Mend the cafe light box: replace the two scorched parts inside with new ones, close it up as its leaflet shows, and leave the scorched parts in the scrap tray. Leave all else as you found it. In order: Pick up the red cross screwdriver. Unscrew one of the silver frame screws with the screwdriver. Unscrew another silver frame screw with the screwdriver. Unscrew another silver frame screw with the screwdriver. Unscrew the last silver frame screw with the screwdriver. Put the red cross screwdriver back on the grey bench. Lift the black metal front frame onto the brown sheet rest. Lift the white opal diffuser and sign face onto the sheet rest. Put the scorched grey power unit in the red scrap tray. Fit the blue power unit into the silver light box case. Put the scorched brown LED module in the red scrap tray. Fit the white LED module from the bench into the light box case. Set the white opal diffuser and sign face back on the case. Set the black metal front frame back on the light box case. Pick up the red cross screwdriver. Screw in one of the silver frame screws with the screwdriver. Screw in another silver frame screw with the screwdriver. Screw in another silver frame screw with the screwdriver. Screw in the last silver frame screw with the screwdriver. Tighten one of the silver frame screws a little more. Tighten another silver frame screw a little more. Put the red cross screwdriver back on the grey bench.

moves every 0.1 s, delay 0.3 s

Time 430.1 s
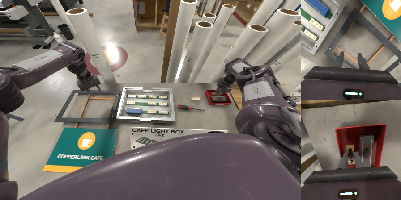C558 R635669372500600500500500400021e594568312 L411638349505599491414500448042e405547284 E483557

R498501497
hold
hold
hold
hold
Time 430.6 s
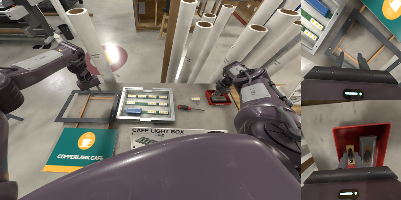C558 R635672372500600500500500400021e593571312 L411638349505599491414500448042e405547284 E483557

R498498497500500500515
R498498497500500500507
hold
hold
hold
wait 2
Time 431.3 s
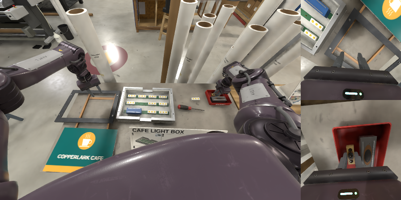C558 R635672372500600500500500400028e593571312 L411638349505599491414500448042e405547284 E483557

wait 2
R499494497
R498489497
R498484496
R498479496
R495475495
R489472494
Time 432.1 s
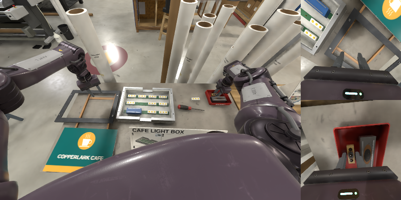C558 R635669373500600500500500400028e595568312 L411638349505599491414500448042e405547284 E483557

R477476492
R466482490500500500508
R460488489500499500500
R459494489
R458498490499499501500
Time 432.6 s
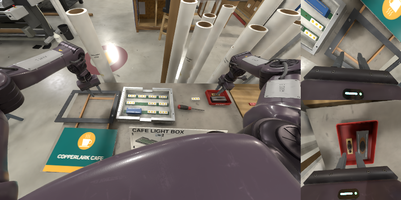C558 R626656370500600500500500400028e607555303 L411638349505599491414500448042e405547284 E483557

R458500490
R459503489500499500500e499498501
R462506489500499500500
R466511492500499501500
R473517493
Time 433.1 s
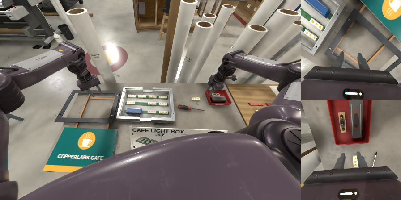C558 R606656366500600500501500400036e612553298 L411638349505599491414500448042e405547284 E483557

R484518496
R493518498
R498514499
R499508498
hold
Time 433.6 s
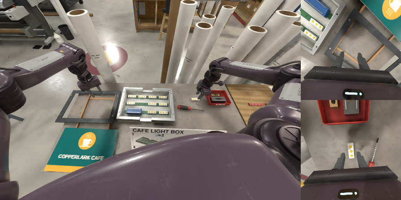C558 R592665363500600500503500400036e609557302 L411640349505599491414500448042e405548284 E483557

R500500498
hold
hold
hold
hold
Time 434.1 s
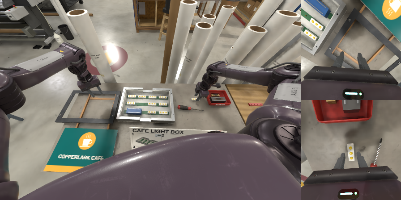C558 R592669363499600500503500400036e608558302 L411639349505599491414500448042e405548284 E483557

hold
R498498498
R497498498
hold
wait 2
R499500498
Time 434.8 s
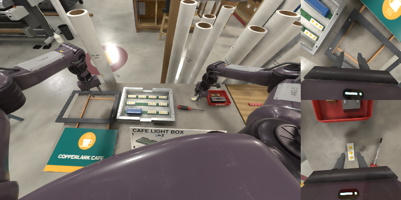C558 R591669363499600500503500400036e608558302 L411639349505599491414500448042e405548284 E483557

R499503498
R499506498
R499508499
R499508499
R499508498500500499500
R499506498
R499503498
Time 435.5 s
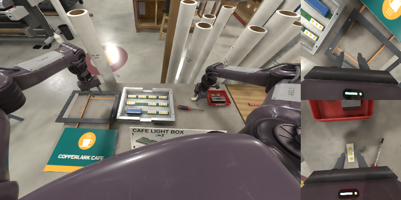C558 R591672363499600500503500400036e607559303 L411639349505599491414500448042e405548284 E483557

R499501498
hold
hold
hold
R500499499500500500464
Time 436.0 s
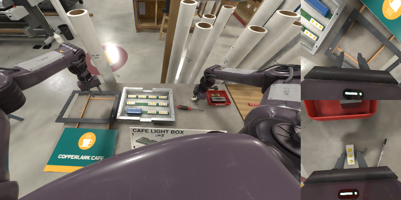C558 R591675363500600500503500400036e606560304 L411639349505599491414500448042e405548284 E483557

hold
hold
hold
hold
hold
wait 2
